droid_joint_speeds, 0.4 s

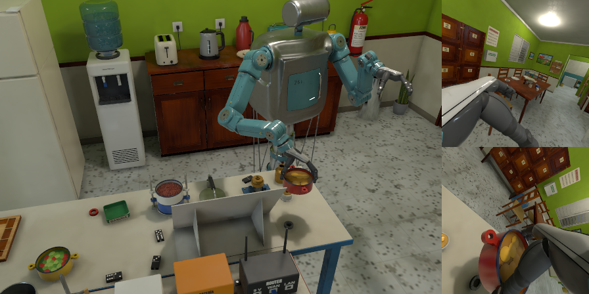R joints 23 41 -11 97 56 -67 -48, 518 -336 195, 28 -20 -94, 58 81 0, 96, tips 15 -17 120, 22 112 119, 4 111 123. L joints 32 16 -17 139 1 -93 87, 504 158 458, 66 -57 -50, -71 -69 -14, 96, tips 15 12 123, 21 -106 124, 4 -106 125. Torso joints 409. Base. Camera 1379 -1145 1097, -74 39 -54, 48 88 -2

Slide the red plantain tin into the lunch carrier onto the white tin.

[-0.49, 0.31, 0.63, 0.55, -0.14, -0.22, 0.74, 0.00, 0.000, 0.000, 0.000, 0.000, 0.000, 0.000, 0.000, 0.000, 0.000, 0.00, 0.00, 0.00, 0.00, 0.00, -0.01, 0.00, 0.00, 0.000, 0.000, 0.000, 0.000, 0.000, 0.000, 0.000, 0.000, 0.000, -0.001, 0.000, 0.000, 0.000]
